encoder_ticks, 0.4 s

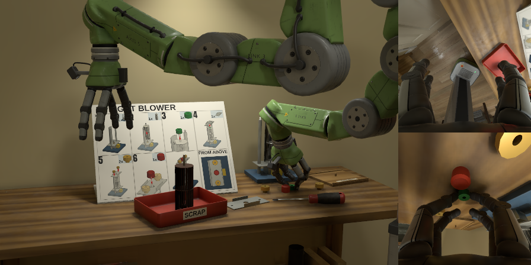R joints 9 -13 35 69 120 103 138, 446 -372 873, 2 -47 -88, 100 3 0, 19, tips 18 -18 146, 18 17 146, -18 16 145, -18 -16 145. L joints 11 -8 87 35 116 152 -138, 516 280 1113, 0 0 -100, 45 -89 0, 126, tips 18 74 147, 18 -74 147, -18 -74 147, -18 74 147. Torso joints 847. Base. Camera -372 916 1298, 68 -71 -18, -72 -69 0
2149,1898,2450,2829,3414,3223,3616,19,18,-18,146,18,17,146,-18,16,145,-18,-16,145,2171,1960,3043,2443,3373,3781,478,126,18,74,147,18,-74,147,-18,-74,147,-18,74,147,847,0,0,2048

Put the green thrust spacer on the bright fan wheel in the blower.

2150,1887,2469,2844,3403,3248,3594,3,18,-13,145,18,10,144,-18,11,145,-18,-11,145,2172,1959,3044,2444,3373,3781,477,126,18,74,147,18,-74,147,-18,-74,147,-18,74,147,847,0,0,2048
